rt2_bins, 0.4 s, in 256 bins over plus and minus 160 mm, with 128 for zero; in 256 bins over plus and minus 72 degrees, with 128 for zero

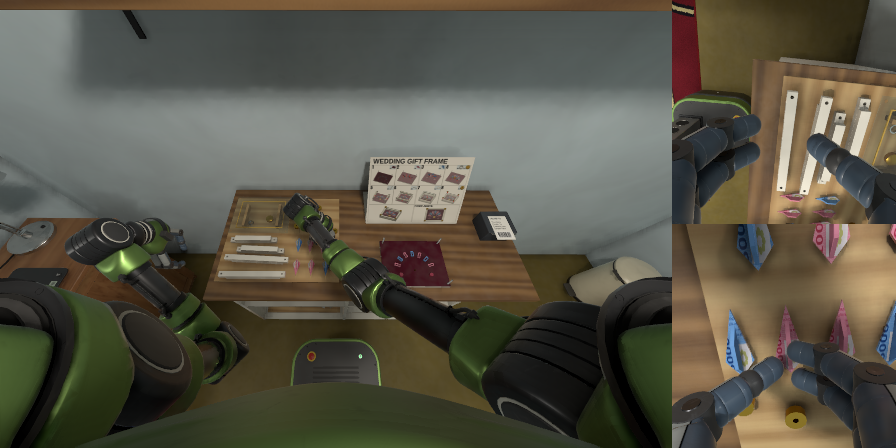R 557 56 863, 0 0 -100, 0 100 0, 4, tips 0 -9 144, 12 11 146, -12 12 145. L 400 471 1062, 0 0 -100, 100 0 0, 34, tips 0 26 145, 12 -25 146, -12 -25 146. Base. Head 0 57. Camera 121 2 1685, 53 0 -85, 0 -100 0

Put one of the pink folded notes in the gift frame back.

0 128 131 106 127 128 127 236 128 121 132 128 132 131 128 131 131 128 128 128 128 128 128 185 128 128 128 128 128 128 128 128 128 128 128 128 128 128
